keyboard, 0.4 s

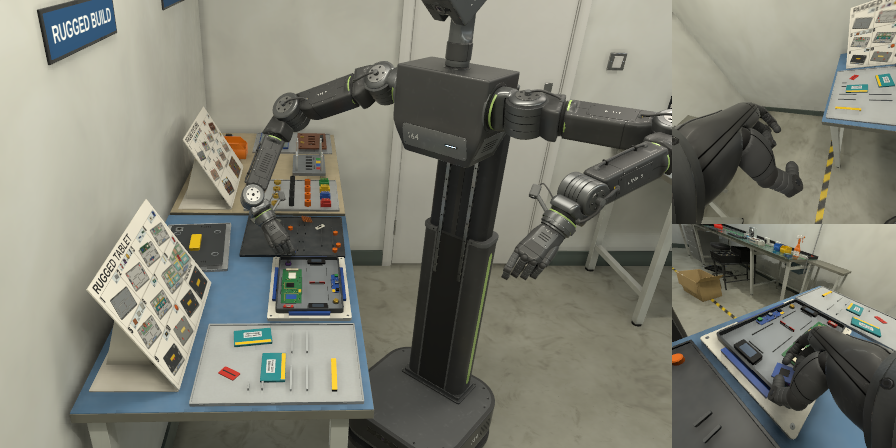R -105 827 1419, 42 89 18, 38 1 -93, 9, tips 15 23 91, 15 53 92, 6 37 57, -8 35 51, -18 34 46. L 365 568 914, -23 95 20, 67 0 75, 30, tips 13 -10 91, 13 -69 92, 5 -37 62, -8 -33 56, -18 -32 49. Base. Camera 875, 1 46 89, 100 -3 0

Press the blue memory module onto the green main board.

R> d7 f1 s88 e9 j2 x9 thumb 0 1 0 index 0 -1 -1 middle 0 0 -2 ring 0 0 -2 little 0 0 -1
